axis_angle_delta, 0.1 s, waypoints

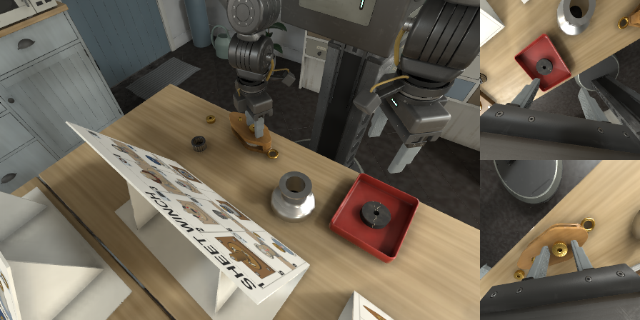R 448 19 58, 0 0 -100, 34 94 0, 42. L 410 319 173, 0 0 -100, -61 -79 1, 76. Base. Camera 795 387 546, -39 -50 -78, -73 68 -8

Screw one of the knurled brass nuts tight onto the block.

right position: 0.0 0.0 0.0; rotation: 0.00 0.00 1.00 50.1
left position: -0.1 0.0 0.0
base: 0.0 0.0 0.0
